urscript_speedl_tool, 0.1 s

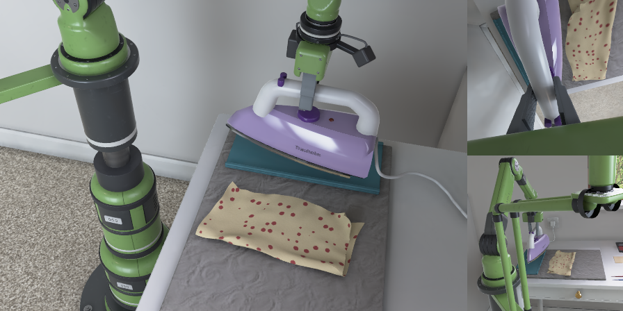R 128 586 727, -3 100 2, -31 1 -95, 29. Camera 769, 0 70 71, 100 0 0

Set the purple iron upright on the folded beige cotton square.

speedl(in_tool([-0.048, 0.179, -0.008, -0.02, -0.13, 0.29]), a=5)
rq_move(255)
